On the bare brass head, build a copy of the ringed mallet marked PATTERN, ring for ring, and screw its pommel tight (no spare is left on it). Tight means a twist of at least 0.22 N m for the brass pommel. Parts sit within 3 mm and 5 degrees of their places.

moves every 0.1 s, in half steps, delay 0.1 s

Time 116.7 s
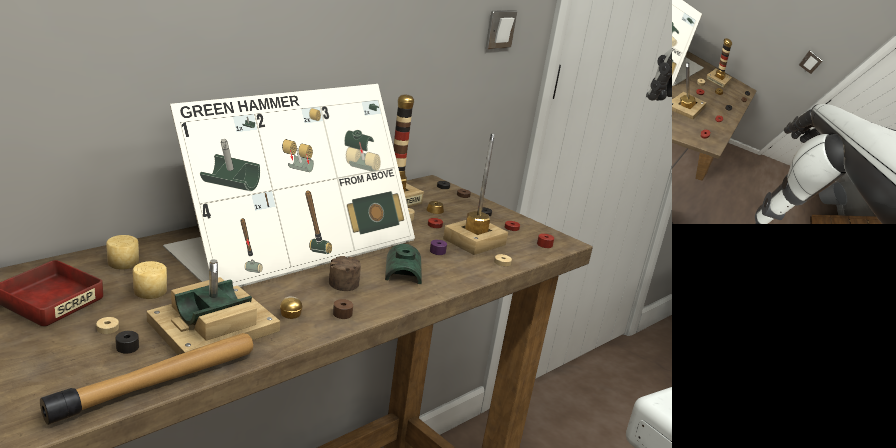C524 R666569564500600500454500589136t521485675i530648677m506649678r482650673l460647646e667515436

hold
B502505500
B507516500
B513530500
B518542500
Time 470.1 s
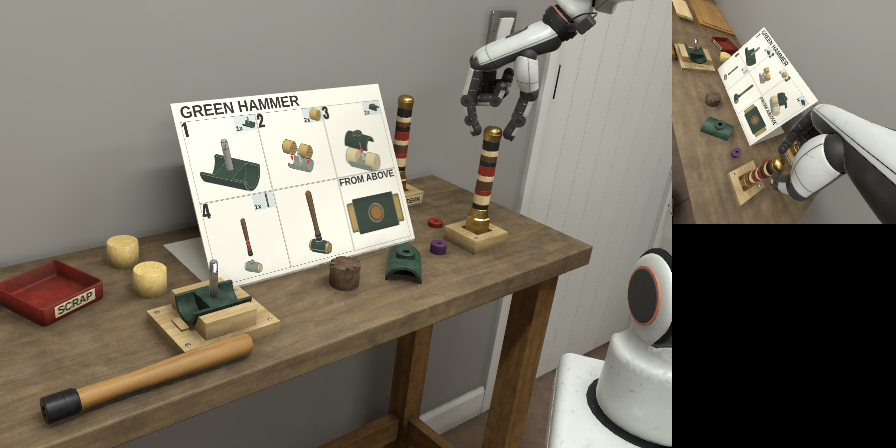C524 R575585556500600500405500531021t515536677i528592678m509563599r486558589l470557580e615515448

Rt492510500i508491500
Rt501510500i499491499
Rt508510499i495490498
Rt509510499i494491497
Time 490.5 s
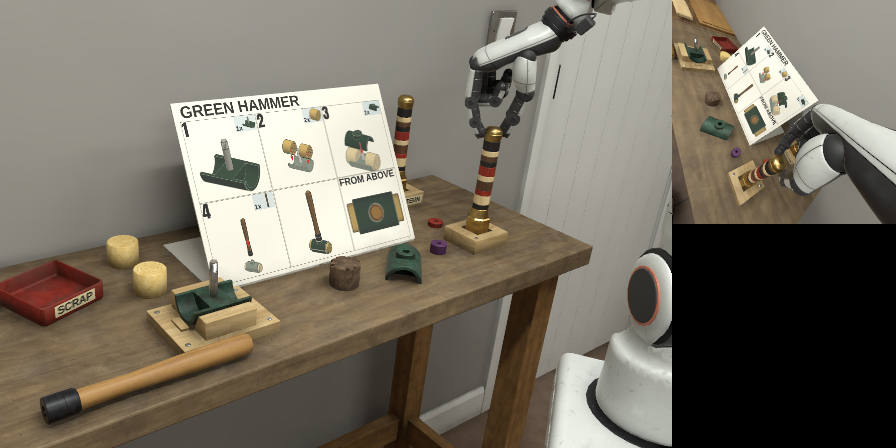C524 R575586557500600500405500531007t506545676i530584678m510563598r486559589l470557580e615515448

Rt518511498
Rt510493501i498505500
Rt508490501i499508500
Rt505492501i501507501
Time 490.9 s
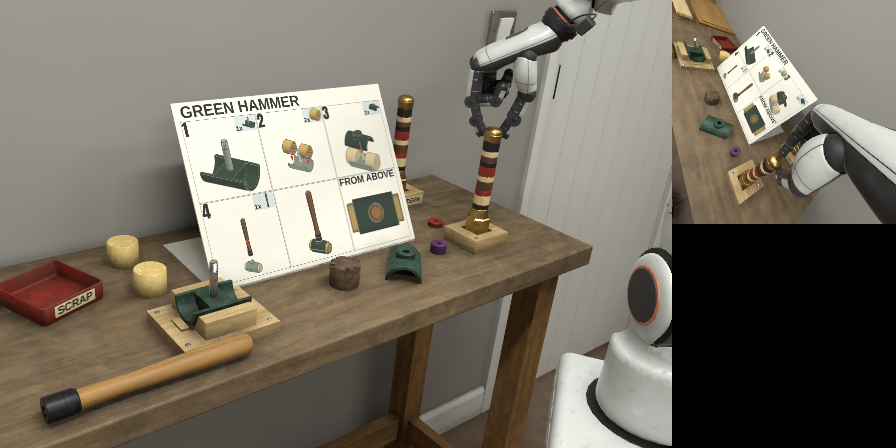C524 R575586557500600501405500531009t514543676i522585677m510563598r486559589l470557580e615515449

Rt494498500i507503501
Rt486503500i514497500
Rt482508500i517492500
Rt487510500i512490500
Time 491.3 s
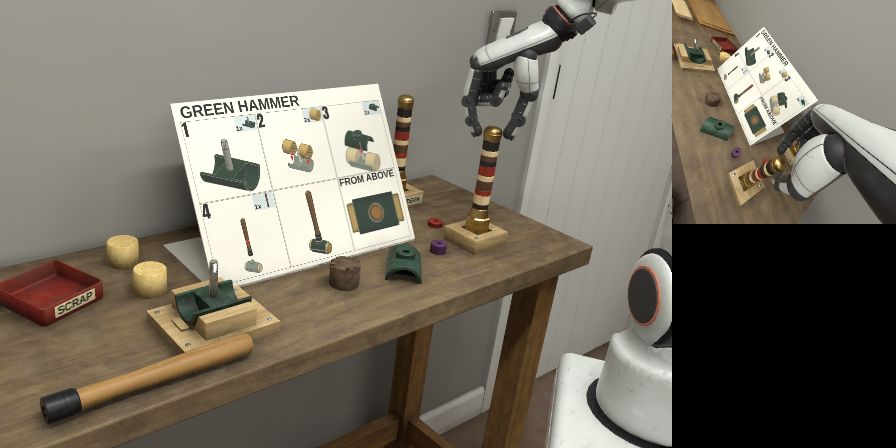C524 R575586556500600500405500531019t512537677i531591678m510563598r486559589l470557580e615515448

Rt496511500i503490499
Rt506512499i496489497
Rt510513499i492487496
Rt512508500i493490497
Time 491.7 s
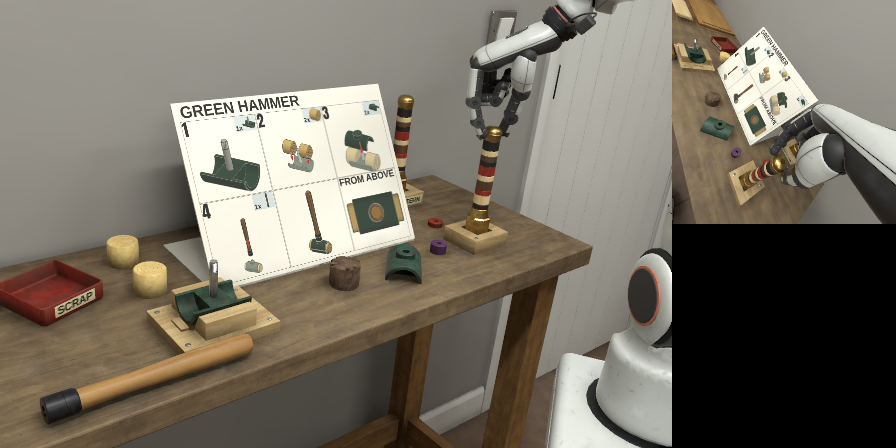C524 R575586556500600500405500531002t501548677i541580678m510563598r486559589l470557580e615515448

Rt513508500
Rt514508499i494491496
Rt515508498i493491495
Rt516508497i491491495
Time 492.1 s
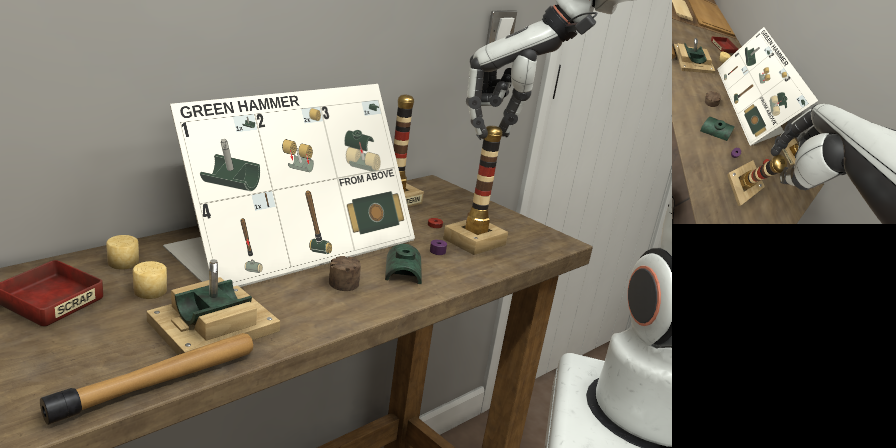C524 R575586556500600500405500531004t502547677i538581678m510563598r486559589l470557580e615515448

Rt517508498i492491496
Rt518509498i492490496
Rt518510498i494490496
Rt519511498i496489496
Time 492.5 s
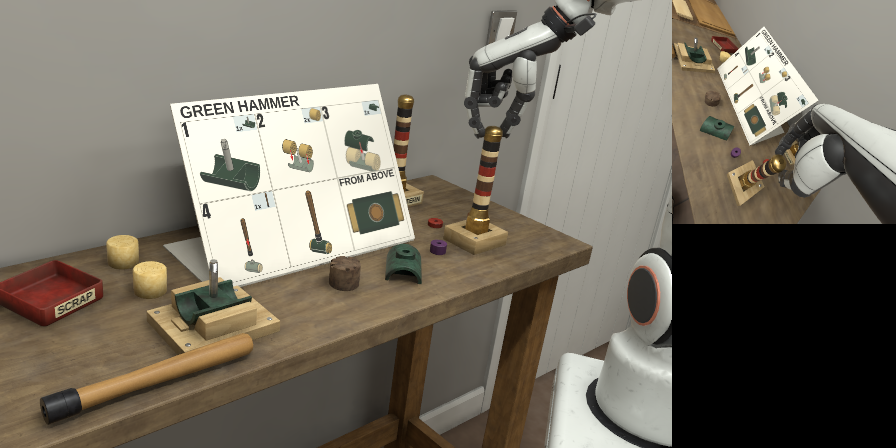C524 R575586557500600500405500530008t506544675i528585678m510563598r486559589l470557580e615515449

Rt512496501i496503500
Rt508492501i498506500
Rt506492500i499507500
Rt498496500i504504500
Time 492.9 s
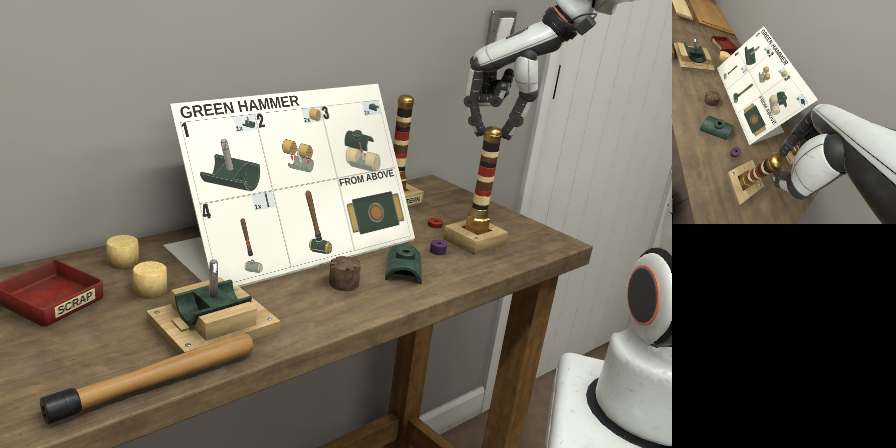C524 R575586557500600500405500531015t518539676i522588678m510563598r486559589l470557580e615515449

Rt489501500i512500500
Rt483507500i517494500
Rt483510500i515491500
Rt492510500i507491500
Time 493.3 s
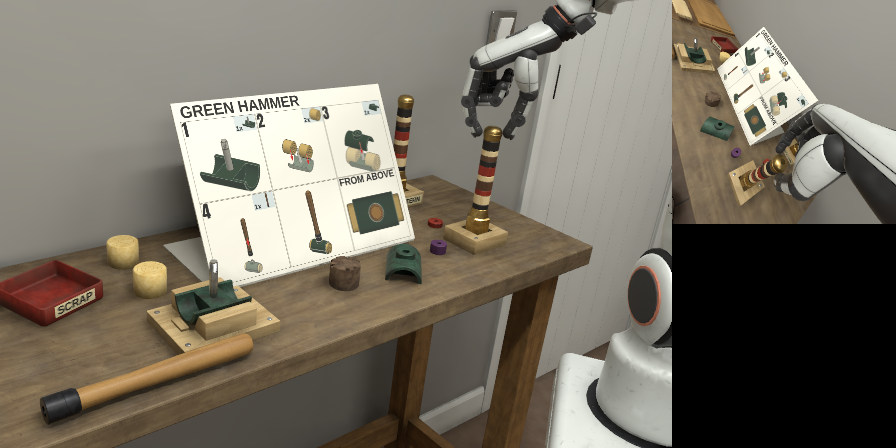C524 R575586556500600500405500531017t508538676i535589678m510563598r486559589l470557580e615515448

Rt502511500i498489499
Rt510513499i493487497
Rt511512499i493487496
Rt512508500i494490497
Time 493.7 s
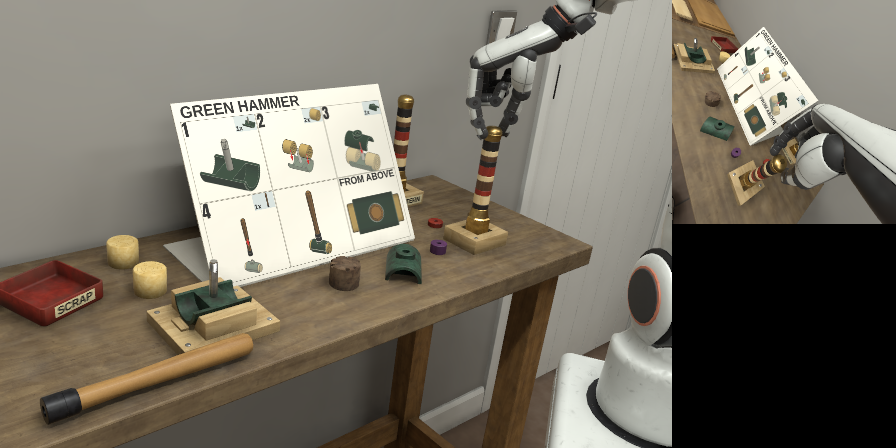C524 R575586556500600500405500531002t501548677i540580678m510563598r486559589l470557580e615515448

Rt513507499i493491496
Rt514507499i492491496
Rt516507498i492491495
R501500498t517508498i493492496
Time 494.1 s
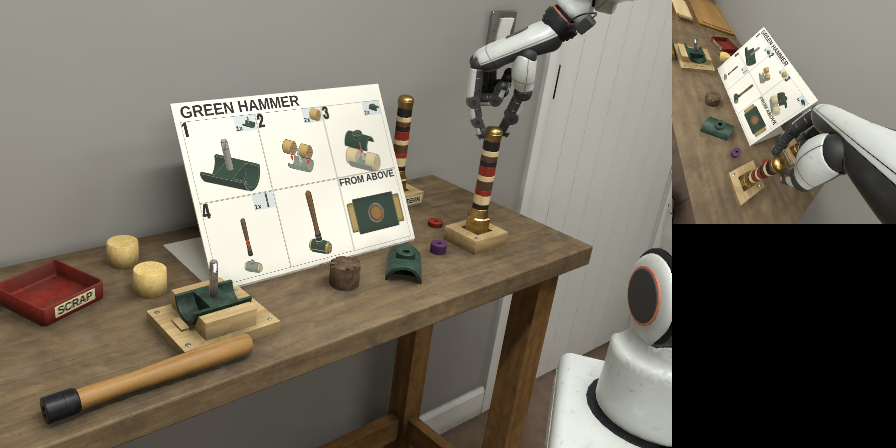C524 R575586556500600500405500531004t503546676i536581678m510563598r486559589l470557580e615515448

Rt519509498i493491496
Rt518509498i493490496
Rt518510498i494489496
Ri497489496
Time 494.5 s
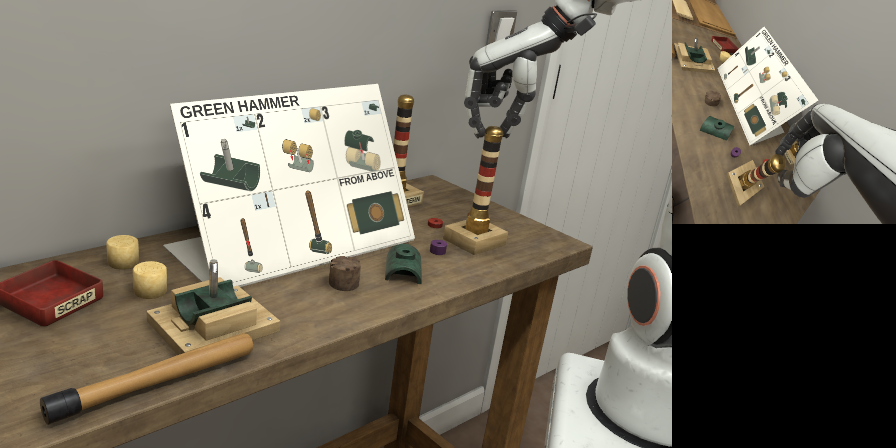C524 R575586557500600501405500530008t508545675i527585678m510563598r486559589l470557580e615515449

Rt507492501i498506500
Rt505489501i499509501
Rt503490501i502508501
Rt493497500i509503500
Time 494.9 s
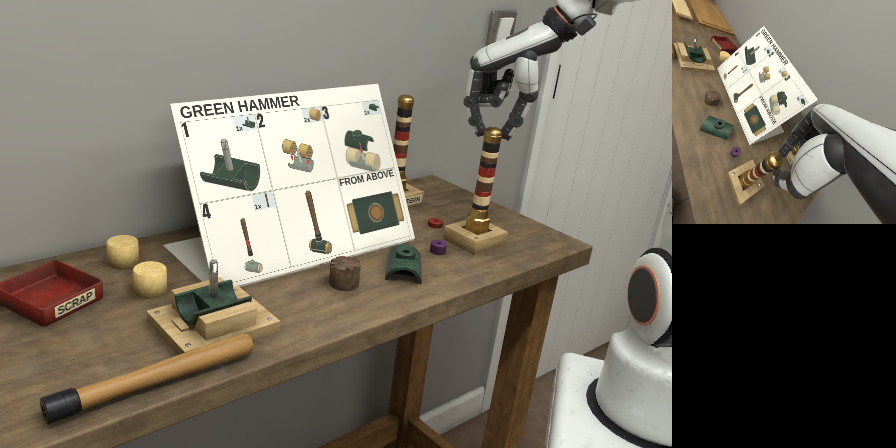C524 R575586557500600500405500531015t519539676i522588677m510563598r486559589l470557580e615515448

Rt485504500i515496500
Rt482509500i516492500
Rt488510500i510491500
Rt498511500i502490499
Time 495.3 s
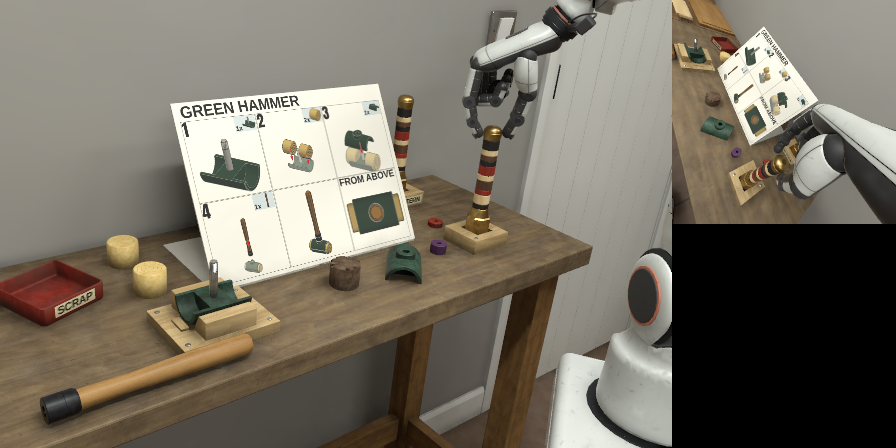C524 R575586556500600500405500531014t504540676i538587678m510563598r486559589l470557580e615515448

Rt507512499i495488497
Rt511513499i493487496
Rt512508500i493490497
Rt513507500i494491497
